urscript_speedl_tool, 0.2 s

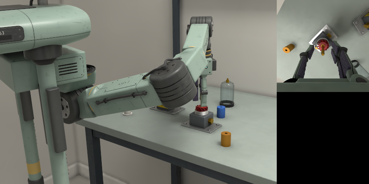R 199 408 1192, 1 100 0, -9 0 100, 54. Base. Camera 511, -1 30 95, 100 4 0

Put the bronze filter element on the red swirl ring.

speedl(in_tool([-0.007, -0.025, -0.205, 0.00, 0.00, 0.00]), a=5)
rq_move(141)
set_base([0.000, 0.000, 0.00])
